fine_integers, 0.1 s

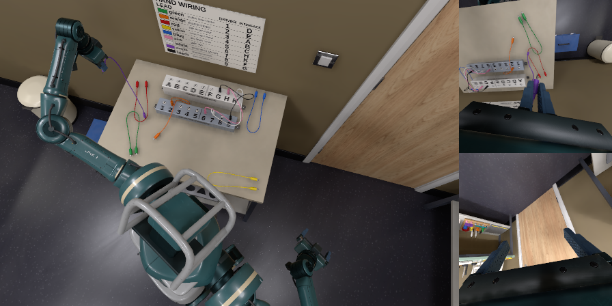R 410 -329 99, 71 0 -71, 0 100 0, 110. L 205 670 413, 13 3 -99, -25 97 0, 10. Base. Camera 63 -134 1344, 26 24 -93, 74 -68 3
40992,-32922,9856,-45,23554,15,11000,20495,67015,41266,-3782,29809,243,1017,0,0,0

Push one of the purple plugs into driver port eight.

40992,-32919,9855,-45,23554,16,11000,20493,67014,41277,-3782,29806,241,1,-12,20,3
